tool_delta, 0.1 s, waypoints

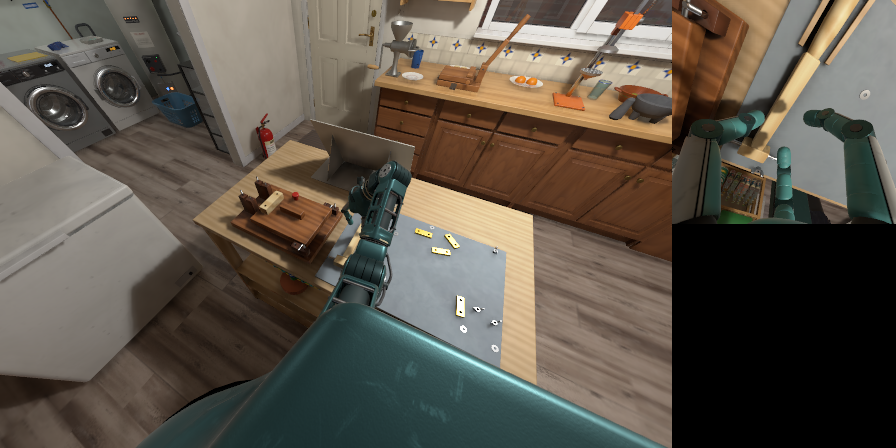R 84 597 476, 0 100 -1, 89 0 -45, 54, tips 0 -35 152, 30 17 152, -30 17 153. Base. Head -64 51. Camera 695, 0 78 63, 100 0 0

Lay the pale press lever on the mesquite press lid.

R500501500500500501501t500500500i500500500m500500500 B500500500 E500500
